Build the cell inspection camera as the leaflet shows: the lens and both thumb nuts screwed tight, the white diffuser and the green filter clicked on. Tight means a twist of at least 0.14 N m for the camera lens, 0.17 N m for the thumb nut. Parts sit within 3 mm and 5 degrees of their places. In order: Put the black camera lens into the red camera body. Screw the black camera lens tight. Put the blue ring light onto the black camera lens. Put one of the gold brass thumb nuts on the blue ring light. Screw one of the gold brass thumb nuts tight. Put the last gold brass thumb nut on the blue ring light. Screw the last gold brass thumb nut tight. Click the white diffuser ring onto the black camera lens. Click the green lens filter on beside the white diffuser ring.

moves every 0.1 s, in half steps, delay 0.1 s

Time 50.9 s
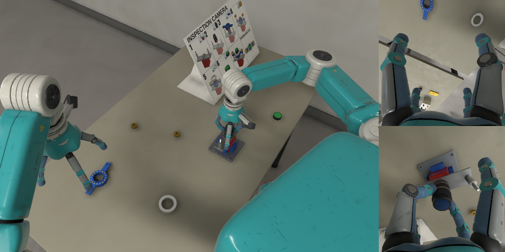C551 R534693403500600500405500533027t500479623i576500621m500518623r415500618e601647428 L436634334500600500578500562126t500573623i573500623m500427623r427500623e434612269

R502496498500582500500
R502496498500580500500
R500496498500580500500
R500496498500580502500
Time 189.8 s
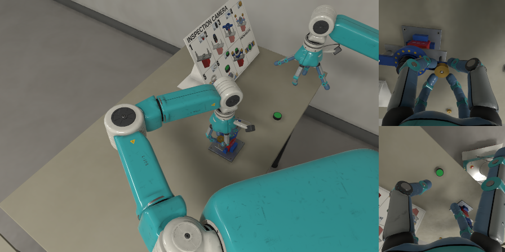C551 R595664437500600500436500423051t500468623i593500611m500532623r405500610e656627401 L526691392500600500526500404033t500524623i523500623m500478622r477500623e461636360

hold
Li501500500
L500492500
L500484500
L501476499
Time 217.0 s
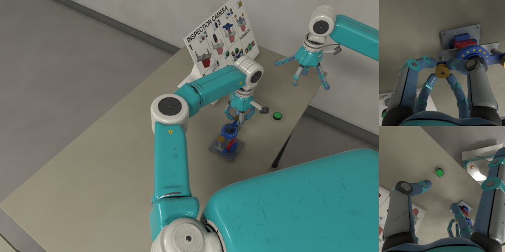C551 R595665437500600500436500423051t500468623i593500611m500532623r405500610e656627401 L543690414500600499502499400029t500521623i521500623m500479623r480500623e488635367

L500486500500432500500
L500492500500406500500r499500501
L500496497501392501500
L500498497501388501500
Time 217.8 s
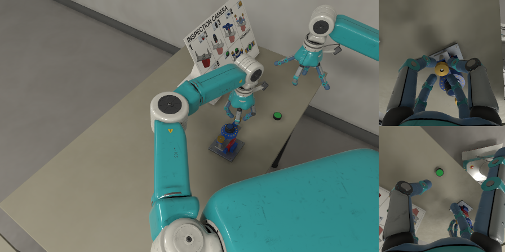C551 R595665437500600500436500423051t500468623i593500611m500532623r405500610e656627401 L543689414500600500600500493030t500522623i521500623m500478623r478500623e488633367

L503498497500386500500
L500498497500386500500
L500498497500386500500
L501498499501386501500
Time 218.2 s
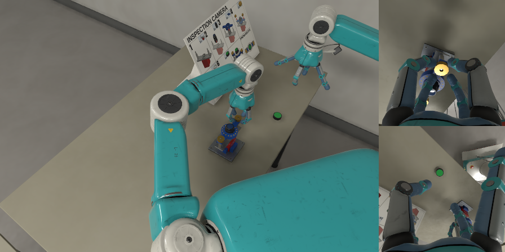C551 R595664437500600500436500423051t500468623i593500611m500532623r405500610e656627401 L543689414501600500571500570030t500522623i521500623m500478623r478500623e487632367

L501496499501386501500e501502501
L501496499500386500500
L499496499499386499500
L500494500500386500500
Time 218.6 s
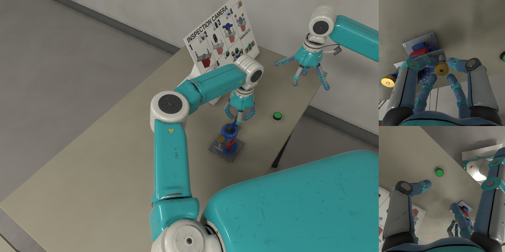C551 R595664437500600500436500423051t500468623i593500611m500532623r405500610e656628401 L543689414500600500495500600030t500522623i521500623m500478623r478500623e488632367

L503498497500386500500
L503498497500388500500
L500496497500388500500
L499496499500386500500
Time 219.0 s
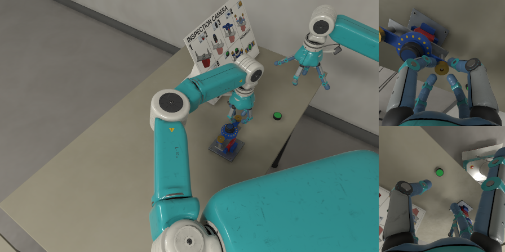C551 R595664437500600500436500423051t500468623i593500611m500532623r405500610e656628401 L543689414500600500422500563030t500522623i521500623m500478623r478500623e488630367

L501496499499386501500
L501498499499386501500
L501502499500404500500
L501508499500430500500
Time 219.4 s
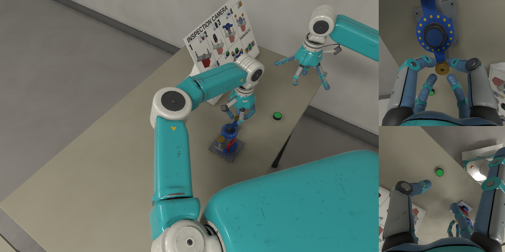C551 R595665437500600500436500423051t500468623i593500611m500532623r405500610e656628401 L543689414500600500401500488030t500522623i521500623m500478623r478500623e489629367

L500508497500458500500
hold
L501498499500496500500
L501496499
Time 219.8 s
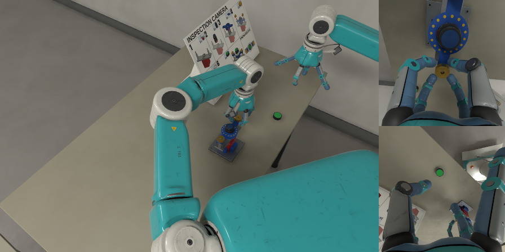C551 R595664437500600500436500423051t500468623i593500611m500532623r405500610e656628401 L543691414500600500405500470030t500522623i521500623m500478623r478500623e489629367

Lt500498500i499500500m500502500r502500500
Lt500494500i495500500m500506500r506500500
hold
Lt500494500i495500500m500506500r506500500
Lt500500499i495500500m500506499r502500499
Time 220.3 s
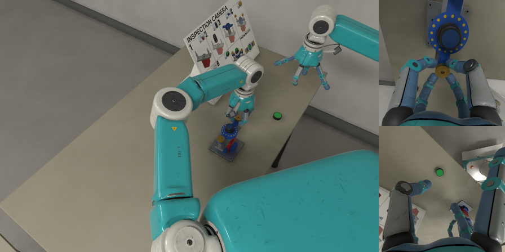C551 R595664437500600500436500423051t500468623i593500611m500532623r405500610e656628401 L543690414500600499405500470022t500518624i518500623m500482624r482500624e489629367

L501498499500516500500t500497498i498500499m500503498r504500498
L501498499501536499500t500493497i493500497m500508496r509500496
L500498497501560499500t500490496i491500495m500509495r512500495
L500498497500580500500
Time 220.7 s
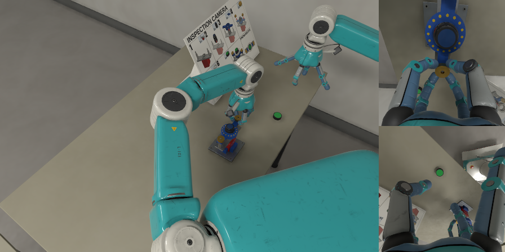C551 R595664437500600500436500423051t500468623i593500611m500532623r405500610e656628401 L543690414500600500401500487020t500518624i517500623m500484623r483500623e488629367

L500498497500592500500t500492497m500509496
L501498499500596500500m500510496
L500498497500598500500
L501498499500598500500
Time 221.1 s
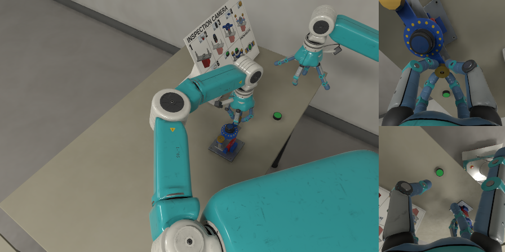C551 R595664437500600500436500423051t500468623i593500611m500532623r405500610e656628401 L543691414500600499415501553020t500517624i517500623m500484623r483500623e488631367

L501498499500596500500
L501498499501596499500
L501498499501598499500
L501498499500598500500
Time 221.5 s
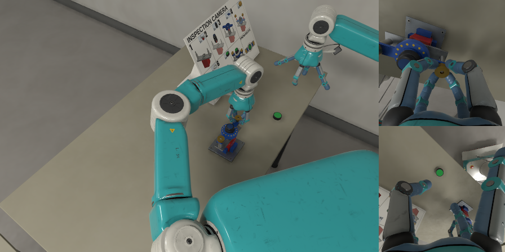C551 R595664437500600500436500423051t500468623i593500611m500532623r405500610e656628401 L543691414500600500471501596020t500517624i517500623m500484623r483500623e488632367

L501498499500596500500
L501498499500596500500
L500496497501598499500
L501496499501598499500
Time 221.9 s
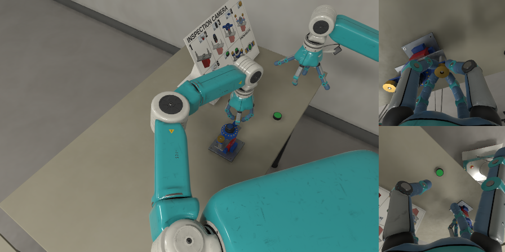C551 R595664437500600500436500423051t500468623i593500611m500532623r405500610e656628401 L543691414500600499541501591020t500517624i517500623m500484623r484500623e488633367

L501498499500596500500
L501498499501596501500
L501496499500598500500
L501496499500598500500
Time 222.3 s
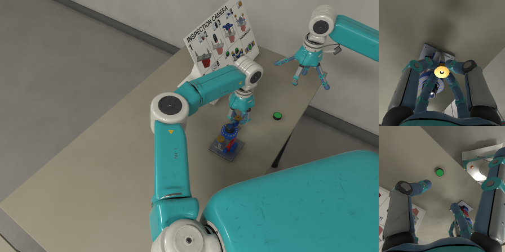C551 R595664437500600500436500423051t500468623i593500611m500532623r405500610e656628401 L543691414500600500591500541020t500517624i517500623m500484623r484500623e488634367

L501498499500596500500
L501496499500596500500
L501496499500596500500
L501498499500598500500
